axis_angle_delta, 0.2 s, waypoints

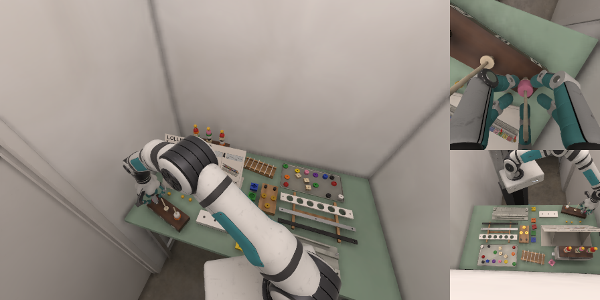R 517 451 88, 1 0 -100, 88 47 0, 40, tips 0 -28 146, 26 -8 147, 16 23 146, -16 22 146, -26 -9 146. Base. Camera 23 179 877, 69 -10 -72, -14 -99 0

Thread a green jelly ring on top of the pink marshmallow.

position: 0.0 0.0 2.9; gripper: 4.0; thumb: 0.0 0.0 0.0; index: 0.0 0.0 0.0; middle: 0.0 0.0 0.0; ring: 0.0 0.0 0.0; little: 0.0 0.0 0.0
base: 0.0 0.0 0.0
